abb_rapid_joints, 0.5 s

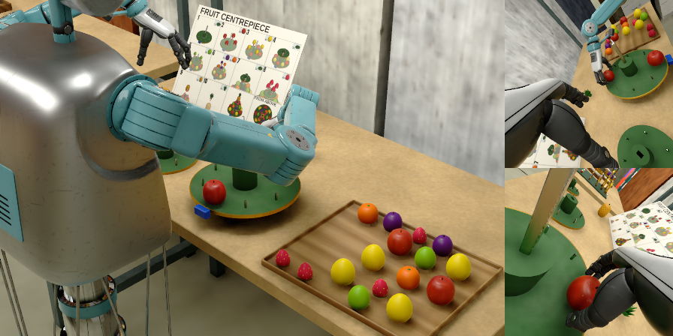R joints 59 19 -61 65 77 -60 -39, 544 -54 939, 0 0 -100, 31 95 0, 69, tips 15 5 124, 21 89 126, 4 88 125. L joints 63 58 -44 108 90 -77 -15, 459 240 1142, 0 0 -100, -53 85 0, 96, tips 15 12 123, 21 -106 124, 4 -106 125. Torso joints 405. Base. Camera -697 -1176 1897, 62 60 -51, 69 -73 -2
T_ROB_R: MoveAbsJ [59.5,18.6,-61.3,65.2,76.9,-59.8,-39.5], vmax, fine, tool0;
T_ROB_R: g_MoveTo 68.7;
T_ROB_R: Set_thumb [14.7,4.9,124.4];
T_ROB_R: Set_index [21.4,88.6,125.6];
T_ROB_R: Set_middle [4.3,88.5,125.3];
T_ROB_L: MoveAbsJ [62.7,58.5,-43.7,108.4,90.3,-76.8,-15.4], vmax, fine, tool0;
T_ROB_L: g_MoveTo 96.0;
T_ROB_L: Set_thumb [15.1,11.9,123.1];
T_ROB_L: Set_index [21.2,-105.6,124.2];
T_ROB_L: Set_middle [4.1,-106.2,125.3];
Set_torso [405.1];
Set_base [0.0,0.0,0.0];

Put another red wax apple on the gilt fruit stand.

T_ROB_R: MoveAbsJ [62.1,21.4,-59.9,70.7,77.4,-64.0,-35.5], vmax, fine, tool0;
T_ROB_R: Set_thumb [14.8,5.0,124.4];
T_ROB_R: Set_index [21.4,88.7,125.6];
T_ROB_R: Set_middle [4.5,88.7,125.3];
Set_base [0.0,0.1,0.0];
